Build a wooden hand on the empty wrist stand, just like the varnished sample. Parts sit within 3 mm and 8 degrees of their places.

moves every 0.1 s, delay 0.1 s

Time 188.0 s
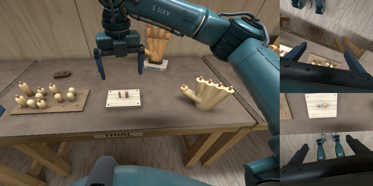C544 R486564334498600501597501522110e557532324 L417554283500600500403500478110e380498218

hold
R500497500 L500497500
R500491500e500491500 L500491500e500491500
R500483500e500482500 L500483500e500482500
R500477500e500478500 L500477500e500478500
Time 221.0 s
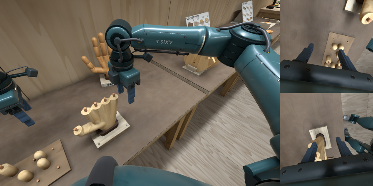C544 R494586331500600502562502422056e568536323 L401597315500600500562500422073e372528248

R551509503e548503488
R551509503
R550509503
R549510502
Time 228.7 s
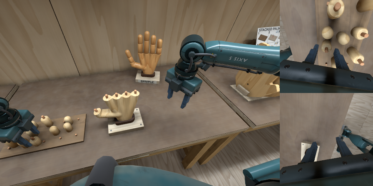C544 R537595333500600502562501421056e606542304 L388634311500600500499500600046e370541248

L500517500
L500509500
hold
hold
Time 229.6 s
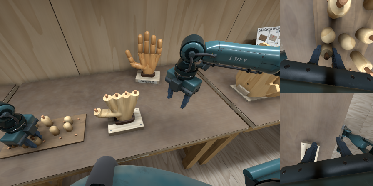C544 R537595333500600502562501421056e606542304 L388638311500600500499500600031e371543249

hold
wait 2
L501491500
L503482501
L513475504500499500500
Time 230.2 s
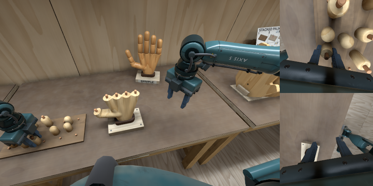C544 R537595333500600502562501421056e606542304 L389634311500600500499500600031e370542248

L523471507500498500500
L531468510499498500500
L535466511
L538465511500498500500
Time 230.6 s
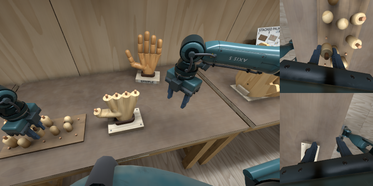C544 R537595333500600502562501421056e606542304 L401620315499600500496500600031e372536252

L537465510e510482516
L537465511500498499500e512482518
L537466511500498499500e514483519
L537467511500498500500
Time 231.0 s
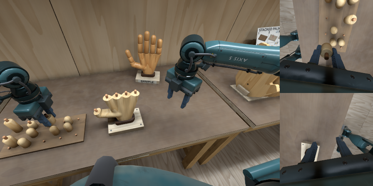C544 R537595333500600502562501421056e606542304 L418605320500600500493500600031e377529259

L537467511500498500500
L539469511500498499500
L542471512500498499500
L543474513500498500500
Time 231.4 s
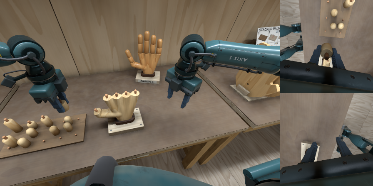C544 R537595333500600502562501421056e606542305 L435591325500600500490500599031e386522269

L544477514500498500500
L546481513500498500500
L548485513500497500500e536488524
L549489515500497500500e539490523
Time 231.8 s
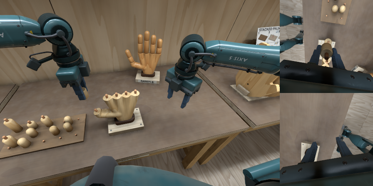C544 R537595333500600502562501421056e606542304 L456582330499600500486500599031e401516280

L550491515500497499500
L549493514
L549494514501498500500
L549495514501497500500
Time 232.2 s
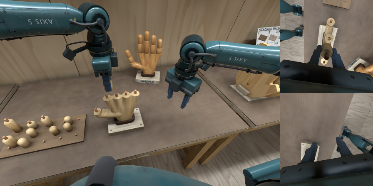C544 R537595333500600502562501421056e606542304 L478579337500600500482500598031e420515289

L547496513500497499500
L539500511
L528504509501499500500
L516509505
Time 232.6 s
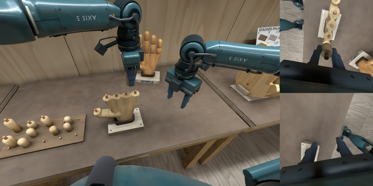C544 R537595333500600502562501421056e606542304 L495578342500600500479500598031e438518293

L506512502
L501509501
hold
hold
